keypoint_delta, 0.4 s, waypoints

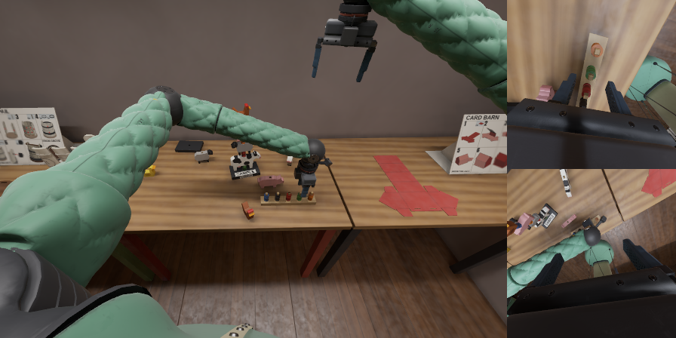R 233 194 573, 0 100 0, 96 0 -30, 110. L 206 644 529, 0 100 0, 2 0 -100, 56. Base. Camera 740, 0 70 71, 100 0 0

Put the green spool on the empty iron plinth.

R500500500 L498559502501499499501500499 B500500500
